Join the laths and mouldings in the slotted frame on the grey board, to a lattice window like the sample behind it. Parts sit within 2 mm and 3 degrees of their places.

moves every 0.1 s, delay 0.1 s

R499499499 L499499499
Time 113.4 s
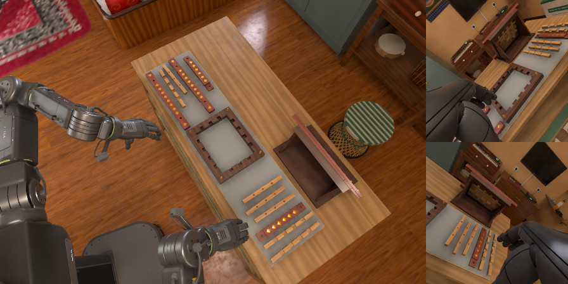C569 R504683260500600500594500533081t513490603i518589604m503589605r489590602l476588586e483639176 L445692326500600500406500467081t513510603i518411604m503410605r489410602l476412586e357668352

R499497499 L499497499
R499491499e500492500 L499491499e500490500
R499486498e500486500 L499485498e500484500
R499484498e501484500 L499484498e500482500
L499489498
hold
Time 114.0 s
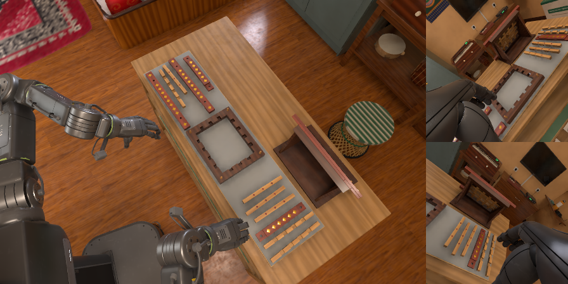C569 R504679260500600500594500533081t513490603i518589604m503589605r489590602l476588586e483636176 L444688326500600500406500467081t513510603i518411604m503410605r489410602l476412586e357665352

hold
R500499499
hold
hold
hold
B503501503
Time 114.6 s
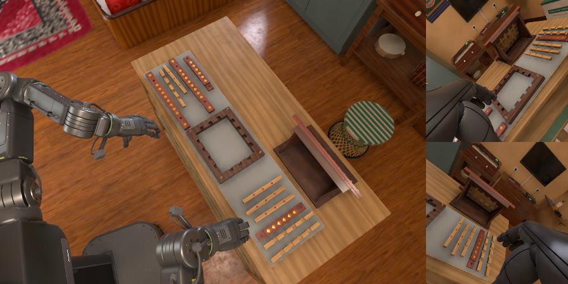C569 R504678260500600499594500533081t513490603i518589604m503589605r489590602l476588586e483635176 L445687326500600500406500467081t513510603i518411604m503410605r489410602l476412586e357663352

B510503511
B521506522
B531509533
B540512543
B547515551
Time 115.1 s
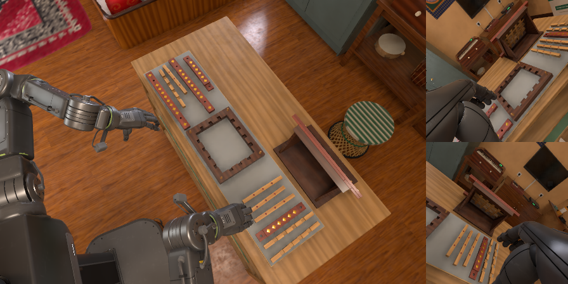C569 R508678271500600500592500539081t513490603i518589604m503589605r489590602l476588586e493635187 L444687333500600500408500461081t513510603i518411604m503410605r489410602l476412586e357663356

B552517556
B554518558
B553517557
B550516554
B545514549
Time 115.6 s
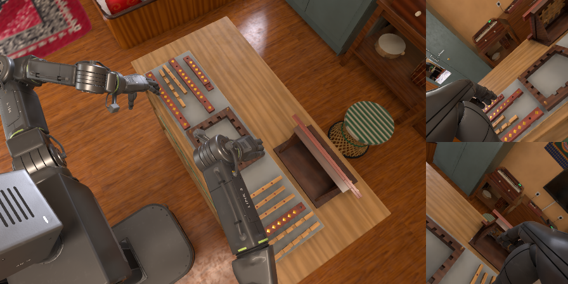C569 R518679316500600499583500556081t513490603i518589604m503589605r489590602l476588586e519635229 L443687364500600500417500444081t513510603i518411604m503410605r489410602l476412586e352663367

B538512541
B529509531
B518505519
hold
hold
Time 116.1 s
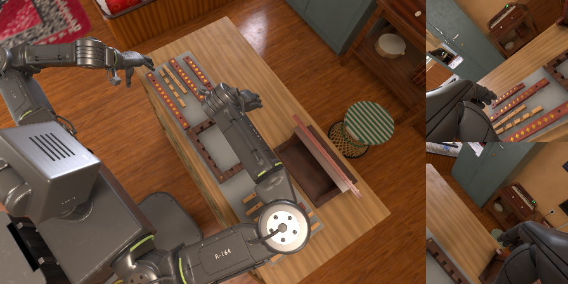C569 R518679346500600499574501567081t513490603i518589604m503589605r489590602l476588586e532634259 L438688383500600499426500433081t513510603i518411604m503410605r489410602l476412586e347664374

hold
hold
hold
hold
hold
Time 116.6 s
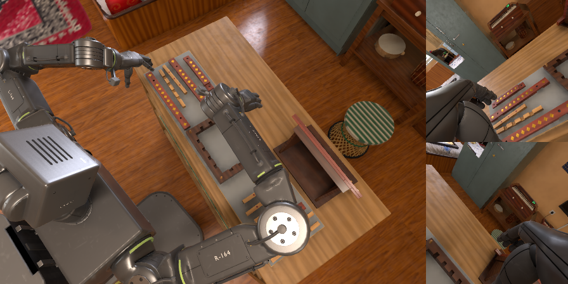C569 R518678345500600500574500567081t513490603i518589604m503589605r489590602l476588586e532635259 L438687382500600500426500433081t513510603i518411604m503410605r489410602l476412586e347663374

hold
hold
hold
hold
hold
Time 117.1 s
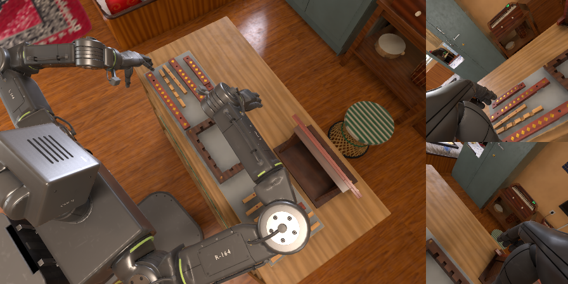C569 R518678345500600500574500567081t513490603i518589604m503589605r489590602l476588586e532635259 L438687382500600500426500433081t513510603i518411604m503410605r489410602l476412586e347663374

Rr500498500
Ri501500500m501500500r500479500l501492504
Ri502500500r501454487l503466504
Rm502500500r502450465l506447486
Rr502467454l505456465
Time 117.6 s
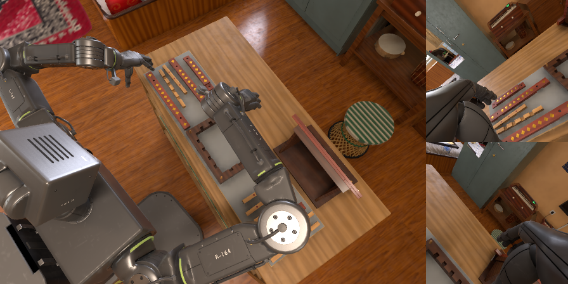C569 R518678345500600500574500567081t513490603i519589604m504589605r490567601l477576591e532635259 L438687382500600500426500433081t513510603i518411604m503410605r489410602l476412586e347663374

Rr501489469l502478463
Rr501498486l500498478
Rr500500496l500500493
R501500496500499500500t500503501i500494501m500497500l501500496
R505505489500496500500t500509501i500488501m500491500l501500497e504498487
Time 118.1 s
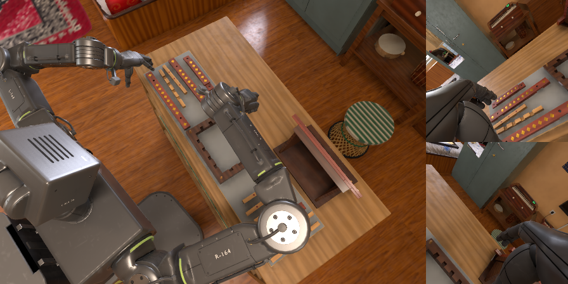C569 R518678345500600499574500567081t513489603i520589604m505589605r492534557l482533553e532635259 L438687383500600500426500433081t513510603i518411604m503410605r489410602l476412586e347663374

R510512478500491500500t500511501i500486501m500488500e509502473
R519521464500485500500t500512500i500488500m500488500e517514454
R528528453500480500500t500511500i500489500m500488500e521526438
R535534445500476500500t500512500i500489500m500488500e519534426
R539536440500473501500t500514500i500489500m500488500e512537420
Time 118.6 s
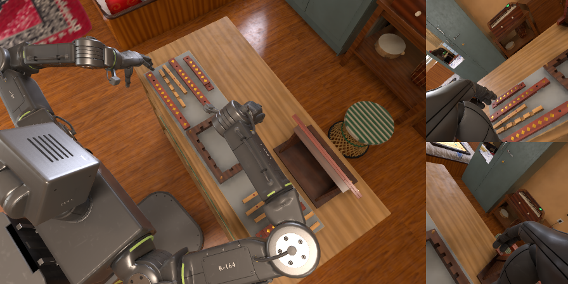C569 R524684336501600500564500577056t513504604i520571606m505574605r492534556l482533550e536638246 L438687383500600500426500433081t513510603i518411604m503410605r489410602l476412586e347663374

R537537439500472501500t500512500i500488500m500488500e503535422
R534536439500472500500t500510500i500494500m500488500
R533535439500472500500t500509500i500494500m500495500
R533536438500472500500t500503500i500496500m500495500
R536539438500472500500t500504500m500497500
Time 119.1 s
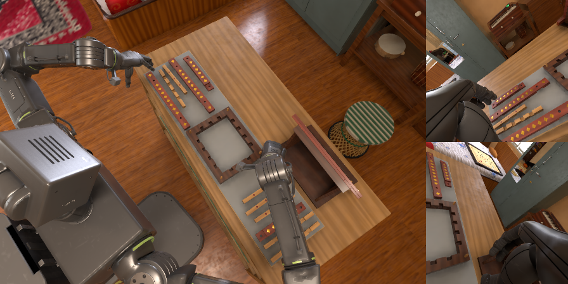C569 R539700311500600500528500596024t513520605i520557606m505557605r492534556l482533550e538652214 L438687382500600500426500433081t513510603i518411604m503410605r489410602l476412586e347664374

R537542438500472500500t500503499i500497499m500497499r500500499
R536543437500472500500t500509498i500495499m500495499r500500497l500500498
R534542436500472499500t500501500i500499500m500499500r500499500l500499500
R531540436500471499500i500502500r500500501l500500501
R530539437500471499500l500500501
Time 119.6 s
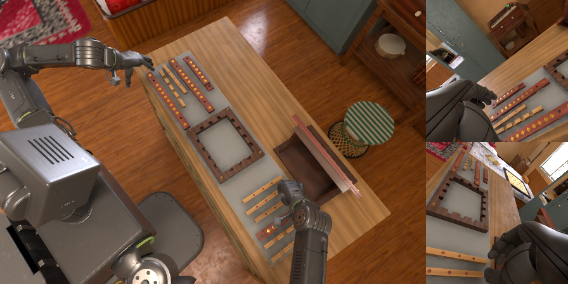C569 R554717285500600500489500599011t513528604i520551605m505552605r492534554l482533549e531662195 L438687382500600500426500433081t513510603i518411604m503410605r489410602l476412586e347663374

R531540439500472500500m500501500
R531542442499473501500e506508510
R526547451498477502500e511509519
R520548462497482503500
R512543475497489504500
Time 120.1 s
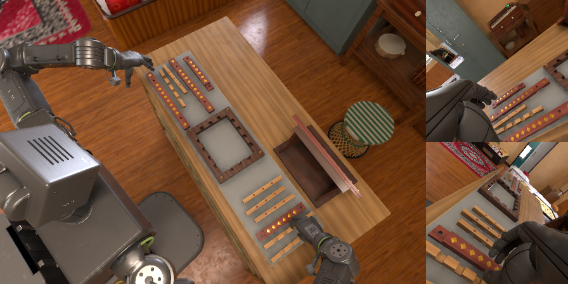C569 R567735260498600500452499588017t513525604i520554605m505554605r492534556l482533550e530666195 L438687382500600500426500433081t513510603i518411604m503410605r489410602l476412586e347663374

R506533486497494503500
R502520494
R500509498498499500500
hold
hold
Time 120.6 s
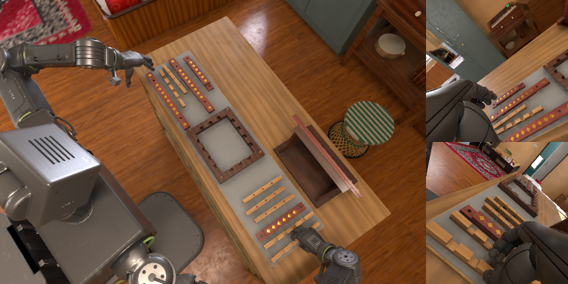C569 R571748253494600497443499582017t513525604i520554605m505554605r492534556l482533550e534671202 L438687382500600500426500433081t513510603i518411604m503410605r489410602l476412586e347663374

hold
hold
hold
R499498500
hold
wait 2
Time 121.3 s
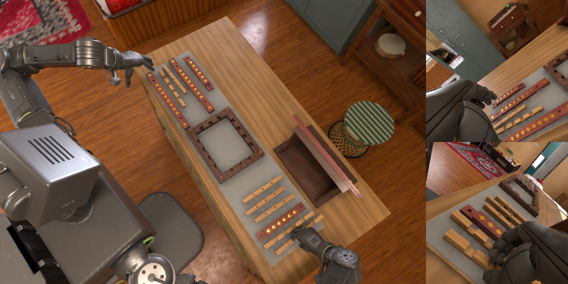C569 R571748254494600496443500582017t513525604i520554605m505554605r492534556l482533550e534671202 L438687382500600500426500433081t513510603i518411604m503410605r489410602l476412586e347663374

R499499500500501500500
R500499500500505500500
R500498500500512500500
R501498501500521500500
R501497503500529500500
R503496504500535500500
